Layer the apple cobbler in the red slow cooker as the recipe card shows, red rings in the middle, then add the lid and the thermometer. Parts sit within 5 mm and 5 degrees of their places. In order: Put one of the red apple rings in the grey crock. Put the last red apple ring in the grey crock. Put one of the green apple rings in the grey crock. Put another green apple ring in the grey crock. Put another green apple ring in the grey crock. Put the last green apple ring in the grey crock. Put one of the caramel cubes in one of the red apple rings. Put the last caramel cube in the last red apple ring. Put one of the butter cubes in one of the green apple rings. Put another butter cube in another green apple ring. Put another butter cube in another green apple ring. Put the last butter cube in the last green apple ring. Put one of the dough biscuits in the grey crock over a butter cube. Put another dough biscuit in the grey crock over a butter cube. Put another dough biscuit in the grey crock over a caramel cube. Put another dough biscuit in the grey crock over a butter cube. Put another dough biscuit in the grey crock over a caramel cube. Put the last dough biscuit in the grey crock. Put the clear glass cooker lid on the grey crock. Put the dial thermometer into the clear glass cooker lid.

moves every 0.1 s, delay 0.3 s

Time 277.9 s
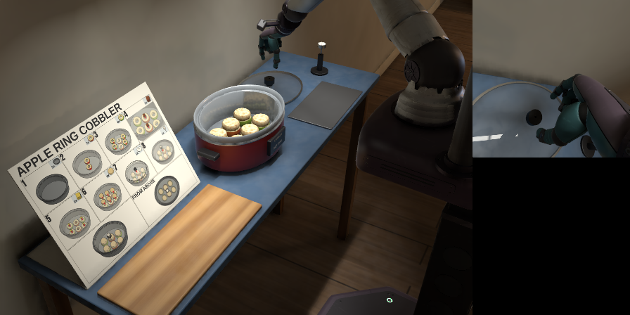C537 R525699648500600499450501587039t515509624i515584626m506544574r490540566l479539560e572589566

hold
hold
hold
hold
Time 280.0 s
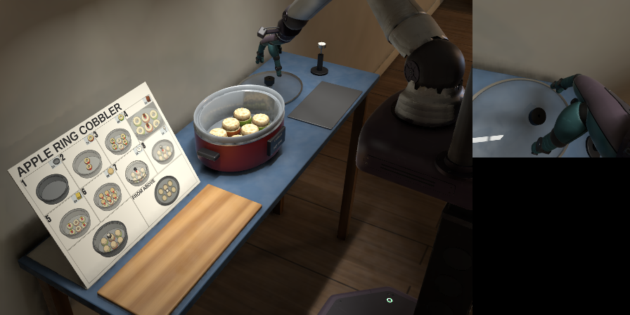C537 R525702648500600500450500587096t515488623i524606624m507606625r490540566l479539560e571591567

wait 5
R500503499t500517502i500489501m500489500
R500508499t500518502i500488501m500488500
R501515500t500515501i500488500m500488500
R501519500t500511500i500490500m500488500
R502522499t500506500i500489500m500488500
R502522499i500499500m500497500
R502519499t501507500i500499500m499500500r500500499l500500499
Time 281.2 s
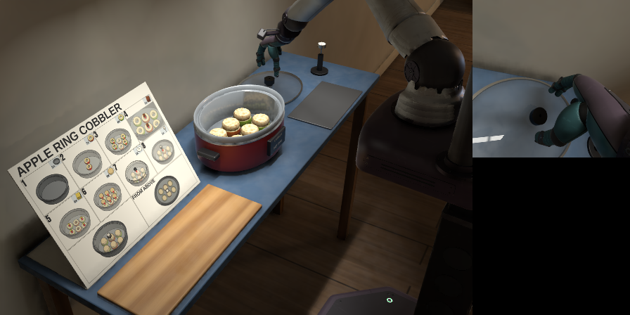C537 R525705648500600500450500587071t515506625i524591625m507593625r490540566l479539560e571594568

R501514499t500502500i500496500m500495500l500499500
R501509499i500497500m500497500l500500499
Ri500497500m500496500l500500501
Rt500503500m500499500l500501500
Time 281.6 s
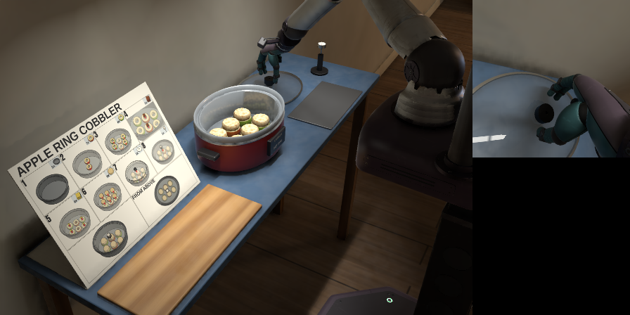C537 R525711648500600500450500587057t515514625i524586626m506587625r490540566l479539559e571599570

Rt501508499i500497499m500497499r500501498l500501498
Rt500502500i500499500m500499500r500500501l501500500
Rt500497500i500499500m500499500r500500501l500499501
Rt500503500i500495500m500496500
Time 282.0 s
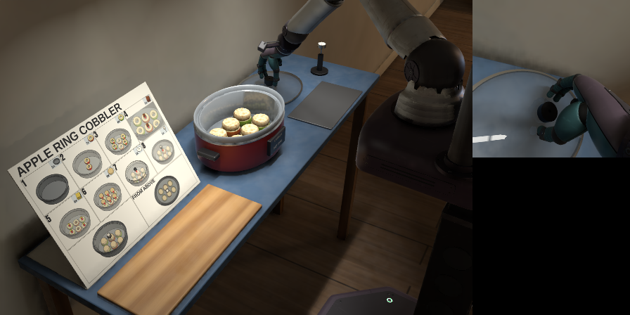C537 R525713648500600500450500587052t515515625i524582626m506582625r490540565l479539559e571600570

Rt500504500i500495500m500495500
Ri500495500m500495500
Rt500504500i500495500m500496500
Ri500495500m500495500
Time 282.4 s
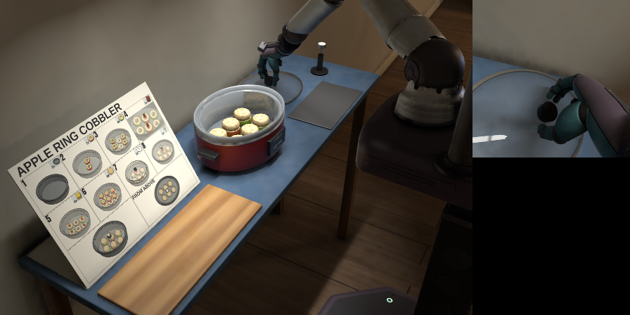C537 R525713648500600500450500587043t515519624i524577625m506577625r490540566l479539560e571600570

Rt500504500i500495500m500496500
Rt500504500i500495500m500496500
Rt500504500i500495500m500496500
Rt500499500i500499500m500496500
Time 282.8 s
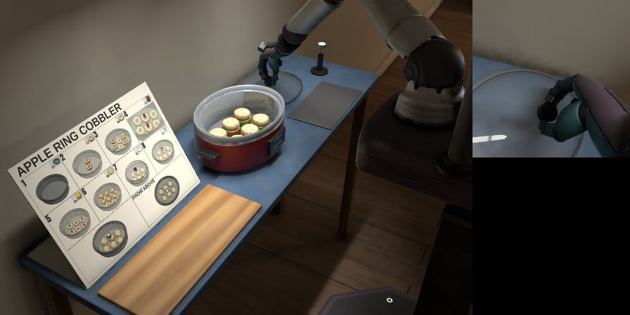C537 R525713648500600500450500587033t515523624i524571625m506572625r490540566l479539560e571600570

Rt500501500i500499500m500501500
Rt500512497i499494498m500496498r500500499l500501499
Rt502522494i498489497m500492497r500500497l501500497
Rt502526492i498487496m500489496l501501497
Rr500500497
Rt502525492i499486497m499489497r500500497l501500497
Ri498486496r500500497l500500498
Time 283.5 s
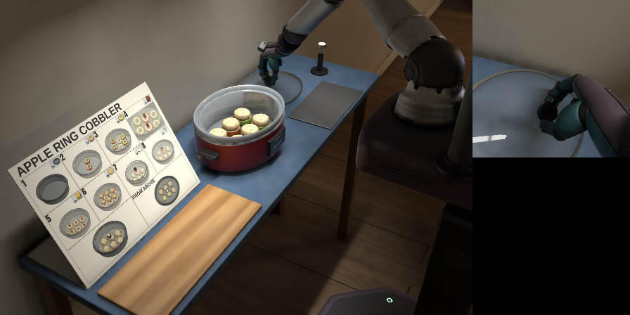C537 R525713648500600500450500587028t515526624i524568625m506568625r490540564l479539558e571600570

Rt503526491i498486496m500489496r500500497l500500498
Rt503528491i498485496m500489496r500500497l500500498
Rt503528490l500501498
R500497499r500501498l500501498
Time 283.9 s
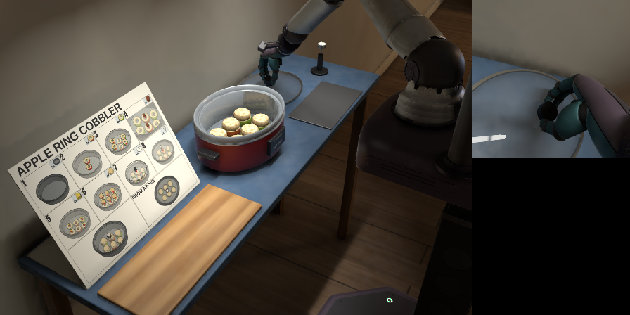C537 R525713648500600500450500587027t515526624i524568625m506567625r490540560l479540555e571600570

R500491499
R501482500
R501471500i498485495r499501499l500501499
R501461500
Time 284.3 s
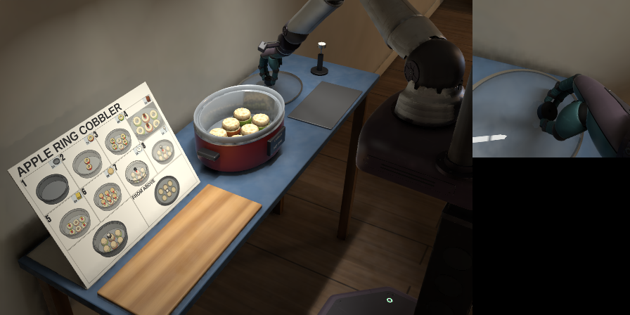C537 R525713648500600500450500587026t515526624i524568626m506567625r491541558l479541552e571599570

R501454499
R501449499i497484495r500501499
R502448498
R502448497
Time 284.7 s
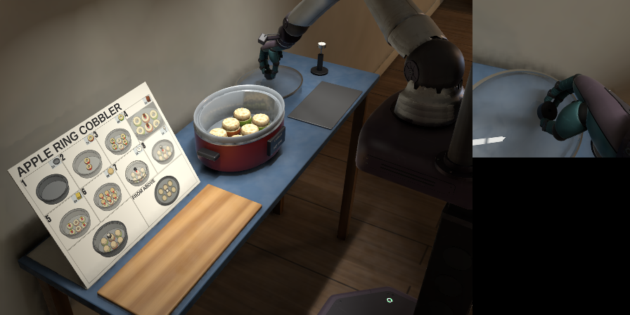C537 R525704649500600500450500587026t515527624i525568625m506567625r490542557l478542551e572593568

R502448496
R501449493
R499452486
R495458477
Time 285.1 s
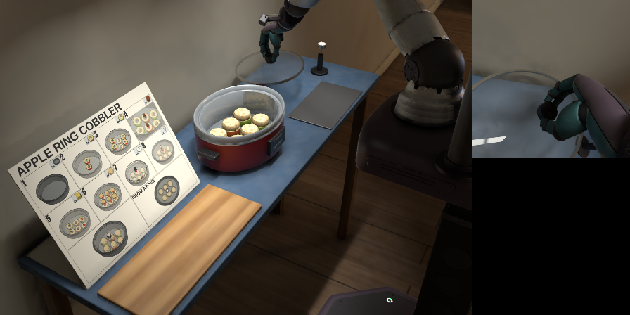C537 R526688648500600500450500587026t515527624i524568626m506567625r490542556l478542551e573582563

R492465467
R490472459
R489479455
R487484454
